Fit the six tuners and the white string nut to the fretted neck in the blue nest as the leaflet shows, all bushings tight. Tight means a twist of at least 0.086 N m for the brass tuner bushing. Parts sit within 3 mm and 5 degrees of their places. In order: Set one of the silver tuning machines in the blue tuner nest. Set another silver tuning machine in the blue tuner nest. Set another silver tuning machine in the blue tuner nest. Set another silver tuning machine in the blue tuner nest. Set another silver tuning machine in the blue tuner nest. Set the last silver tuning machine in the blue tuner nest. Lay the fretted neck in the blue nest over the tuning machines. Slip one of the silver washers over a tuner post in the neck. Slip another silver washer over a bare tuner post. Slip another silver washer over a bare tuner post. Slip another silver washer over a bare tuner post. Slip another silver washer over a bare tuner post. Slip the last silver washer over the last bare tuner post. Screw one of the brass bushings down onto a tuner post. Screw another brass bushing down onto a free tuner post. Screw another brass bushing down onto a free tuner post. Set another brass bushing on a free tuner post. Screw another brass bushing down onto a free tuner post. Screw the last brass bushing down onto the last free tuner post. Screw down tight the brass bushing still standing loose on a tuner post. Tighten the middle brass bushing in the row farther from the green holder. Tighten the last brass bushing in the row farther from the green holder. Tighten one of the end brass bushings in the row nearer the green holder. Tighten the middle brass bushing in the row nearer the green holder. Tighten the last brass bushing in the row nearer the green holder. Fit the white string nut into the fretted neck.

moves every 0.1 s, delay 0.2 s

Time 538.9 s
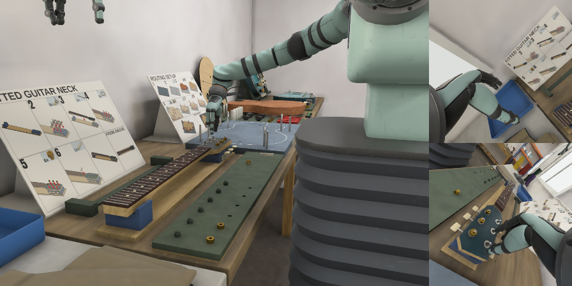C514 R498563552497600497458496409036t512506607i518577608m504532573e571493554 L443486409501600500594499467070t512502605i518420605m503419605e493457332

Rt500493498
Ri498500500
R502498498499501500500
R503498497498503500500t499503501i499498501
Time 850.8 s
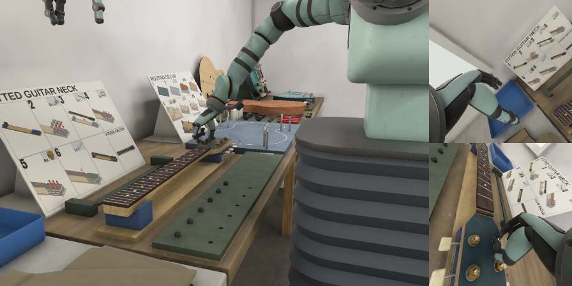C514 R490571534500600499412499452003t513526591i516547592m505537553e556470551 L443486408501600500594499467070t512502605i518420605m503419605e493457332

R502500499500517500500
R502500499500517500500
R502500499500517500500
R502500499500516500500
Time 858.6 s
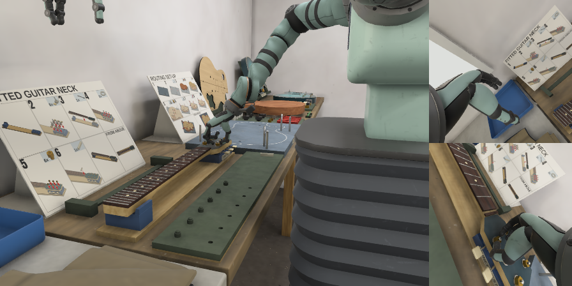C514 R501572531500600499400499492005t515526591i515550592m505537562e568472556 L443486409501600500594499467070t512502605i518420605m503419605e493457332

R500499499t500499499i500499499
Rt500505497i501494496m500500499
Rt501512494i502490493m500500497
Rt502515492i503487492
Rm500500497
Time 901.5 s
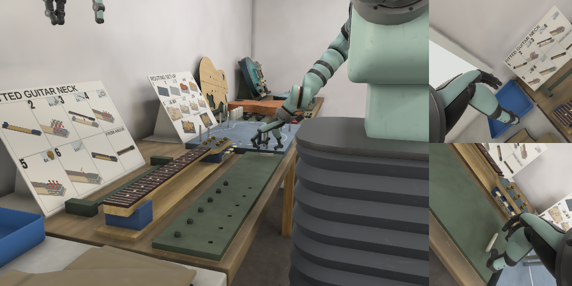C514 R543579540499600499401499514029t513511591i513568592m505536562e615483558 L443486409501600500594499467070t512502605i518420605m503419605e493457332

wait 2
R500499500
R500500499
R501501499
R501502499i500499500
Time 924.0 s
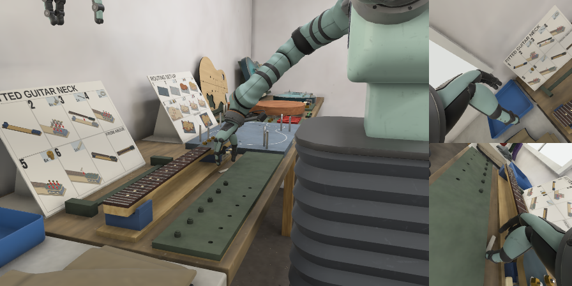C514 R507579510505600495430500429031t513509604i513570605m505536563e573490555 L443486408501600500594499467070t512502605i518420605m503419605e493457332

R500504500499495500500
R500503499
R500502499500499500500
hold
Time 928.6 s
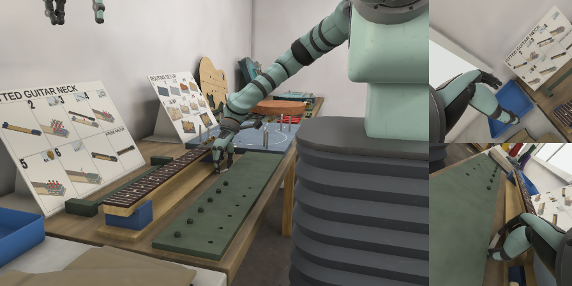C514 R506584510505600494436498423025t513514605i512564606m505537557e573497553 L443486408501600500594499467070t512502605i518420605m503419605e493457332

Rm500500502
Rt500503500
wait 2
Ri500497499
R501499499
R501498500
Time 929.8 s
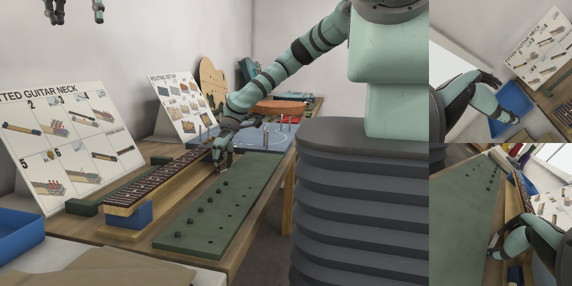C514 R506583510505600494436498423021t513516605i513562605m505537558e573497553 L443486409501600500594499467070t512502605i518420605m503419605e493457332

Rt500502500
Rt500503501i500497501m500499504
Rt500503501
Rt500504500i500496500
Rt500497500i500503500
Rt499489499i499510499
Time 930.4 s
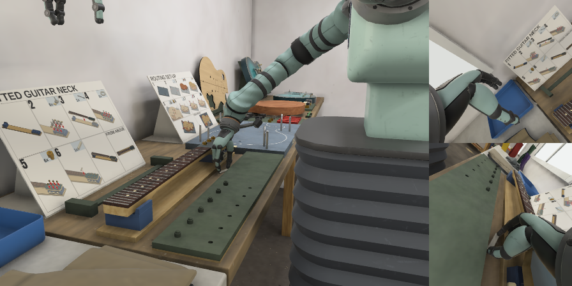C514 R506583510505600494436498423016t513519605i513559606m505536562e573497553 L443486409501600500594499467070t512502605i518420605m503419605e493457332

Rt499487499i499512499
Rt500488499i500507500
Rt500494500i500502500
Rt500501500
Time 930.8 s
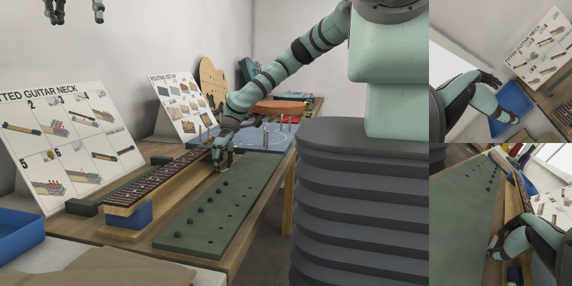C514 R506583510505600494436498423030t512510604i512569605m505536562e573497553 L443486409501600500594499467070t512502605i518420605m503419605e493457332

Ri500499500
hold
hold
R500500499
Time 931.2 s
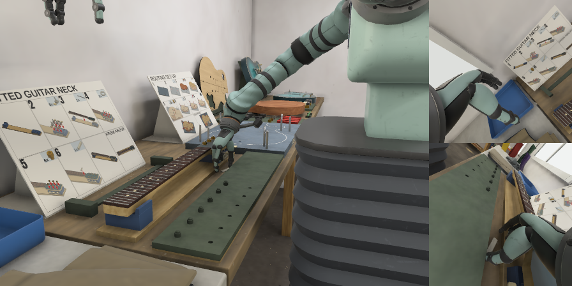C514 R506583510505600494436498423032t512508604i513569605m505536562e573497553 L443486409501600500594499467070t512502605i518420605m503419605e493457332

R500501499
R501501500t500501500
R501502500t500502501
hold
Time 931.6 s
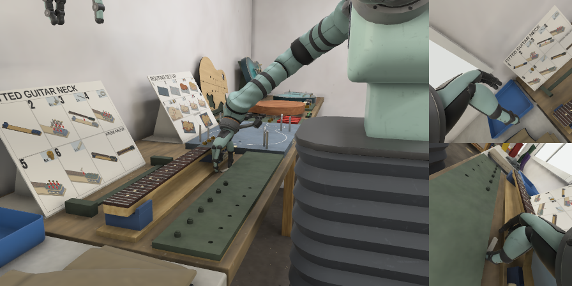C514 R506584510505600494436498423031t512509604i513569605m505536562e573497553 L443486408501600500594499467070t512502605i518420605m503419605e493457332

Rt500501501i500497500
Rt500503500
Rm500500499
Ri500498500m500500498
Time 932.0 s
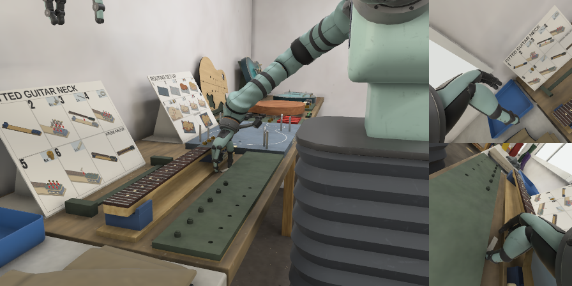C514 R506584510505600494436499423030t513509605i513567605m505536562e572497553 L443486408501600500594499467070t512502605i518420605m503419605e493457332

Rt500503500
Rm500500498
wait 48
R501501499
R501501499500498501500
R501500498500496502500
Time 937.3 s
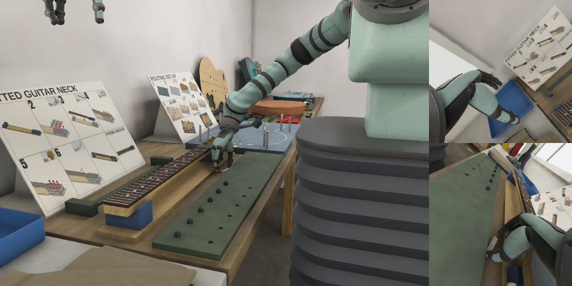C514 R506584510505600494436499423028t513510604i513565605m505536559e572497553 L443486408501600500594499467070t512502605i518420605m503419605e493457332

R501500498500494502500
R500500498500493502500
R500500498500492502500
R500501498500492502500
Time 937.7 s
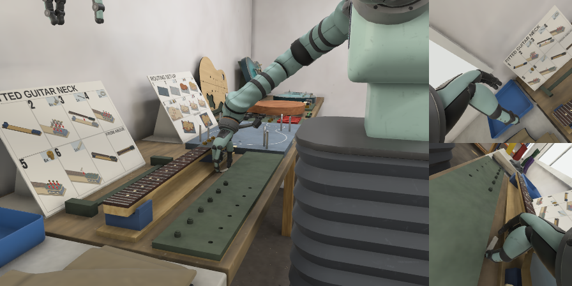C514 R506584509503600496443498418027t514511604i513565605m505536559e572498552 L443486408501600500594499467070t512502605i518420605m503419605e493457332

R500501498500492501500
R500501497500491501500
R500501496500491502500
R500501495501492502500
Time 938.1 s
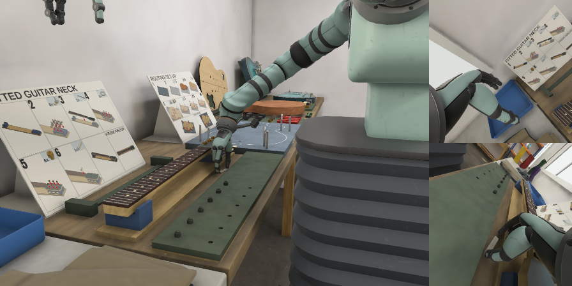C514 R505584509502600496453498412027t514511604i513565605m505536559e571500551 L443486408501600500594499467070t512502605i518420605m503419605e493457332

R500501495501492501500
R500501495500492501500e493502497
R500501496500494501500
R500501497500496501500
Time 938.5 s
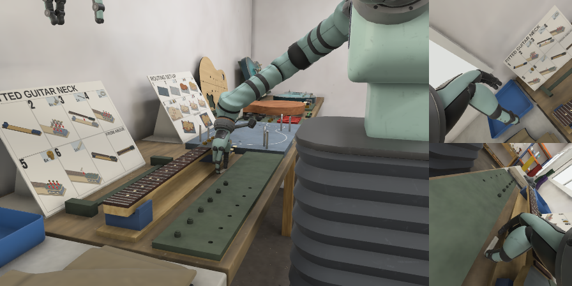C514 R505584507500600498464498407027t513511604i513565605m505536559e569500550 L443486408501600500594499467070t512502605i518420605m503419605e493457332

R501501498500497501500
hold
hold
R501500499499500500500
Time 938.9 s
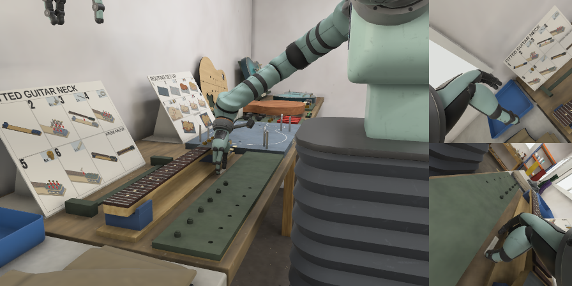C514 R504584506499600499468499405027t513511604i513565605m505536559e568500550 L443486408501600500594499467070t512502605i518420605m503419605e493457332

R501499499
R501498500499501500500
R501496501500502500500t500504500i501498500
R501495503500504500500
R501495504500505500500i500498500
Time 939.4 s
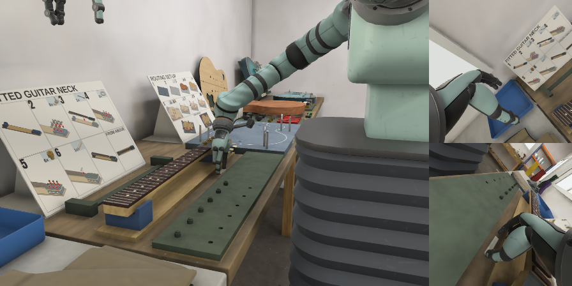C514 R504583507500600498467498406026t513512604i513565605m505536559e569500550 L443486409501600500594499467070t512502605i518420605m503419605e493457332

R502497503501504500500t499500500i499501500m500500503
R501498502501503500500
hold
hold
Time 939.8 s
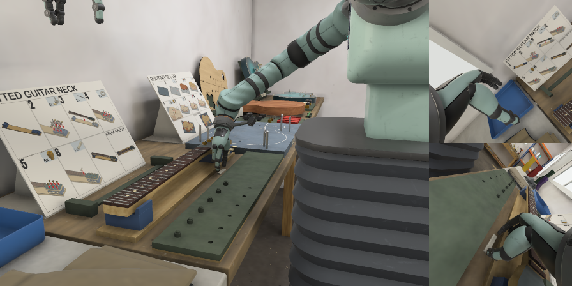C514 R504582508500600499461499408023t513515604i513564605m505536561e570498551 L443486409501600500594499467070t512502605i518420605m503419605e493457332

hold
Rt500499500i500501500
Rt500494501i500507501
Rt500486501i500513501
Rt501483500i501520499
Rt501482499i501518498
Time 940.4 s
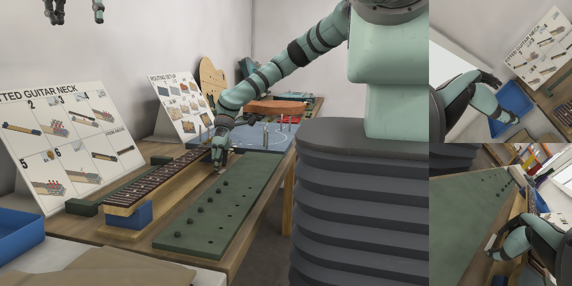C514 R504582508500600499461499408029t512511605i512568606m505536562e570498551 L443486409501600500594499467070t512502605i518420605m503419605e493457332

Rt501489499
Rt500493499
Rt500496499
hold
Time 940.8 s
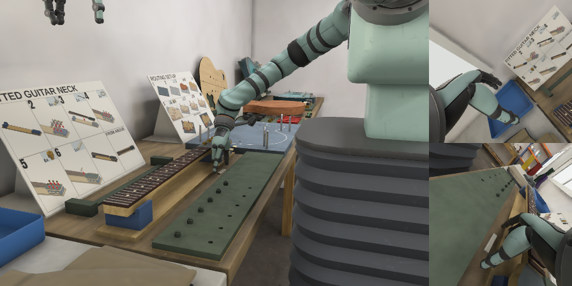C514 R504582508500600499461499408058t513491604i513589604m505536562e570498551 L443486409501600500594499467070t512502605i518420605m503419605e493457332

hold
Rt499506501i499491500
Rt500510499i500485493
Rt500511495i500485489
Rt500512489i500489488
Rt500511488i500498494
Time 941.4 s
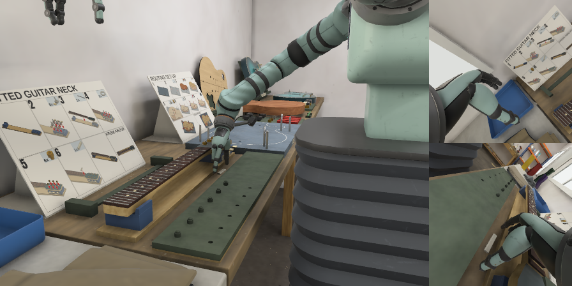C514 R504582508500600499461499408046t513497604i513576602m505536562e570498551 L443486409501600500594499467070t512502605i518420605m503419605e493457332

Rt500505493i500498497
Rt500503497i500501500
Rt499501500i500496498m500500499
Rt500499500i500499499m500501500
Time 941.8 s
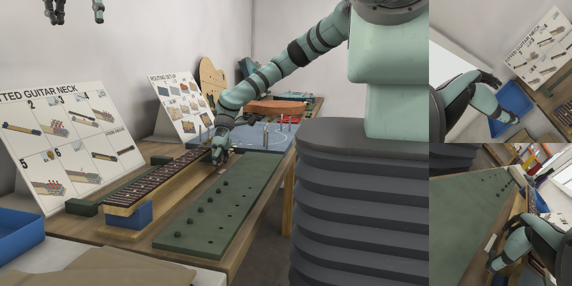C514 R504582508500600499461499408032t513509593i513570592m505536562e570498551 L443486409501600500594499467070t512502605i518420605m503419605e493457332

Rt500501500i500499500
Rt500501498i500501500m500500501
R501499500
R501500500
R501501499
R501501499
R502502500
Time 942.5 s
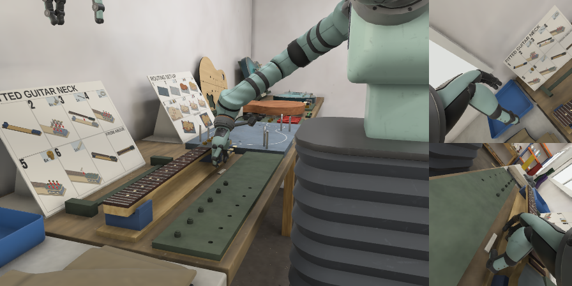C514 R504582508500600499461499408030t513510591i513568591m505536563e570499551 L443486409501600500594499467070t512502605i518420605m503419605e493457332

R502503500
R501503500
R500502500
hold
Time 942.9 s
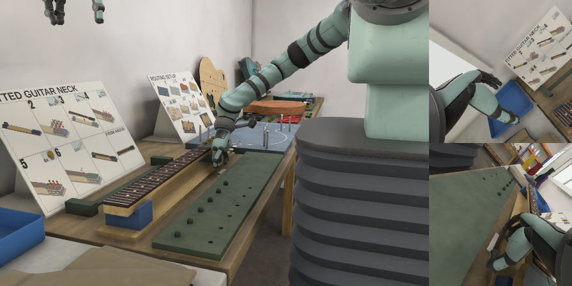C514 R505584508500600499461499408030t513510591i513569591m505536563e570500551 L443486409501600500594499467070t512502605i518420605m503419605e493457332

hold
R501499499
hold
R502500500
R502502500
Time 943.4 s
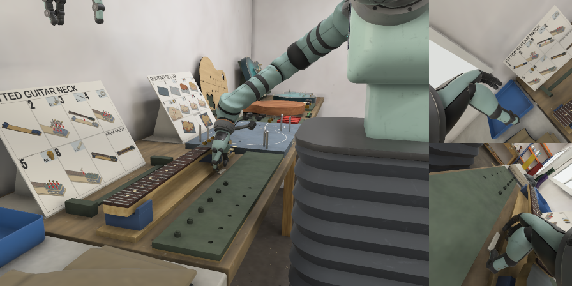C514 R504585508500600499461499408030t513510591i513569591m505536563e570501550 L443486409501600500594499467070t512502605i518420605m503419605e493457332

R501503499
R501503499
R501502499501500500500
R501501499
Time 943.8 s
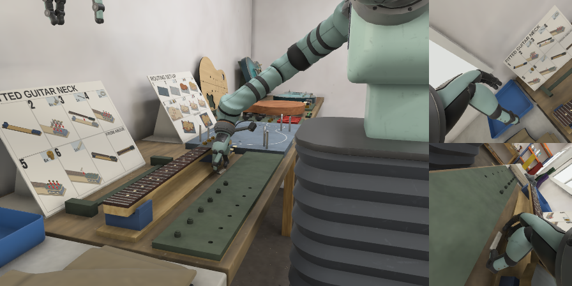C514 R505587508500600499461499408030t513510591i513569591m505536563e570502550 L443486409501600500594499467070t512502605i518420605m503419605e493457332

R501501500
R501501500
hold
R501500500
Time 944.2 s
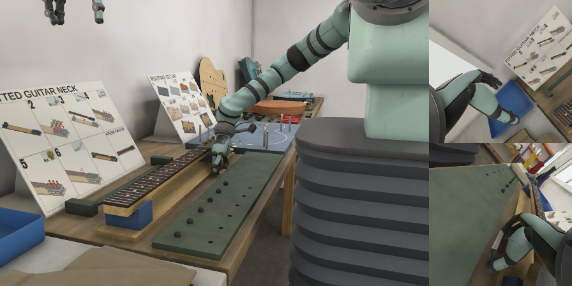C514 R505588508500600500461500408030t513510591i513569591m505536563e569502549 L443486409501600500594499467070t512502605i518420605m503419605e493457332

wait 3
Rt501505500i501495501
hold
Ri500495500
Rt500502500i500499500
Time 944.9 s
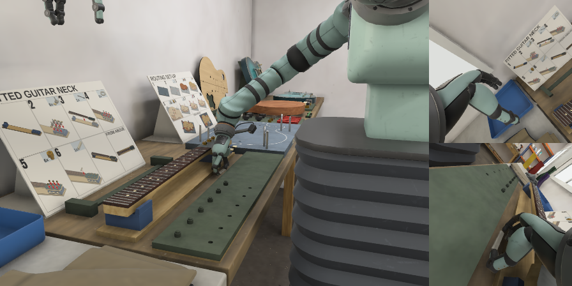C514 R504588508500600500461500408026t513513591i514566592m505536563e569502549 L443486408501600500594499467070t512502605i518420605m503419605e493457332

Ri500497499m500500499
Rt500503499i501496499m500500497
hold
Rm500500497
Ri500496500m500500497
Rt500503500
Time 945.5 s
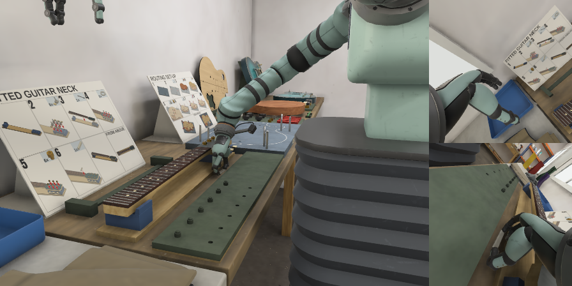C514 R505588508500600500461500408024t513514590i514565591m505536560e569503549 L443486408501600500594499467070t512502605i518420605m503419605e493457332

Rm500500497
R501498500
R501497500
R501494500t500504499i500495499m500500498
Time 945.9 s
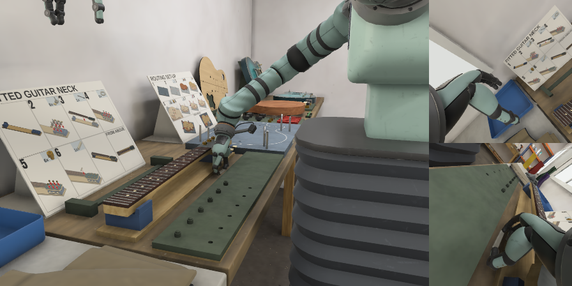C514 R505588508500600500461500408024t513514591i513564591m506537556e569502549 L443486408501600500594499467070t512502605i518420605m503419605e493457332

R501491499
R501490499
R502490499
R503490499
